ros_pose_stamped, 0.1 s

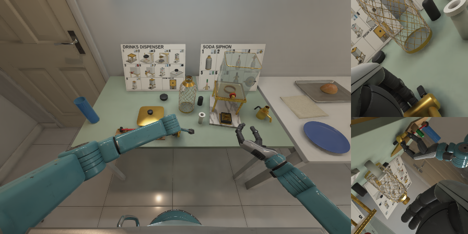R 455 -300 921, 98 -18 0, 18 98 2, 24, tips 15 27 124, 21 66 125, 4 66 125. L 536 11 786, 0 0 -100, -100 -6 0, 20, tips 15 -28 125, 21 -63 126, 4 -63 125. Base. Head 0 50. Camera 141 0 1370, 64 0 -77, 0 -100 0
right_pose: {position: {x: 0.4551, y: -0.3002, z: 0.9209}, orientation: {x: 0.071, y: 0.705, z: -0.057, w: 0.704}}
right_gripper: {position: 0.0242}
right_thumb: {thumb_x: 0.0149, thumb_y: 0.0271, thumb_z: 0.1243}
right_index: {index_x: 0.0210, index_y: 0.0665, index_z: 0.1255}
right_middle: {middle_x: 0.0037, middle_y: 0.0660, middle_z: 0.1252}
left_pose: {position: {x: 0.5355, y: 0.0108, z: 0.7864}, orientation: {x: -0.727, y: 0.687, z: -0.002, w: 0.001}}
left_gripper: {position: 0.0198}
left_thumb: {thumb_x: 0.0147, thumb_y: -0.0280, thumb_z: 0.1245}
left_index: {index_x: 0.0209, index_y: -0.0625, index_z: 0.1263}
left_middle: {middle_x: 0.0041, middle_y: -0.0630, middle_z: 0.1253}
base: {forward: 0.0000, left: 0.0000, turn_left: 0.000}
head: {pan: 0.000, tilt: 0.874}

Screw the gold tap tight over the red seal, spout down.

right_pose: {position: {x: 0.4551, y: -0.3001, z: 0.9210}, orientation: {x: 0.071, y: 0.705, z: -0.056, w: 0.703}}
right_gripper: {position: 0.0245}
right_thumb: {thumb_x: 0.0149, thumb_y: 0.0270, thumb_z: 0.1243}
right_middle: {middle_x: 0.0037, middle_y: 0.0661, middle_z: 0.1251}
left_pose: {position: {x: 0.5356, y: 0.0098, z: 0.8054}, orientation: {x: -0.727, y: 0.687, z: -0.002, w: 0.001}}
left_gripper: {position: 0.0048}
left_thumb: {thumb_x: 0.0177, thumb_y: -0.0560, thumb_z: 0.1145}
left_index: {index_x: 0.0199, index_y: -0.0415, index_z: 0.1183}
left_middle: {middle_x: 0.0043, middle_y: -0.0553, middle_z: 0.1219}
